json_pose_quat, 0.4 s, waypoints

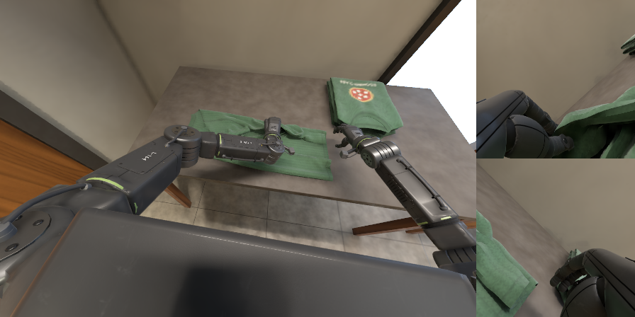R 583 -333 56, 37 6 -93, 92 14 38, 46, tips 12 10 104, 18 67 105, 4 70 105, -11 69 102, -23 71 92. L 617 -72 48, 63 0 -77, -77 0 -63, 0, tips 20 -37 105, 16 -47 107, 4 -38 104, -10 -38 102, -23 -40 92. Base. Camera 120 9 586, 50 8 -86, 16 -99 0
{"right": {"position": [0.583, -0.333, 0.056], "rotation": [0.125, 0.640, 0.744, 0.147], "gripper": 0.046, "thumb": [0.012, 0.010, 0.104], "index": [0.018, 0.067, 0.105], "middle": [0.004, 0.070, 0.105], "ring": [-0.011, 0.069, 0.102], "little": [-0.023, 0.071, 0.092]}, "left": {"position": [0.617, -0.072, 0.048], "rotation": [0.239, -0.664, 0.667, -0.238], "gripper": 0.000, "thumb": [0.020, -0.037, 0.105], "index": [0.016, -0.047, 0.107], "middle": [0.004, -0.038, 0.104], "ring": [-0.010, -0.038, 0.102], "little": [-0.023, -0.040, 0.092]}, "base": [0.000, 0.000, 0.000]}

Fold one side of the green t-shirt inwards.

{"right": {"position": [0.563, -0.317, 0.067], "rotation": [0.156, 0.651, 0.723, 0.172], "gripper": 0.045, "thumb": [0.013, 0.010, 0.104], "middle": [0.004, 0.069, 0.105]}, "left": {"position": [0.628, -0.061, 0.071], "rotation": [0.226, -0.669, 0.671, -0.228], "thumb": [0.015, -0.055, 0.096], "index": [0.016, -0.033, 0.101], "middle": [0.003, -0.038, 0.103], "ring": [-0.010, -0.039, 0.102]}}
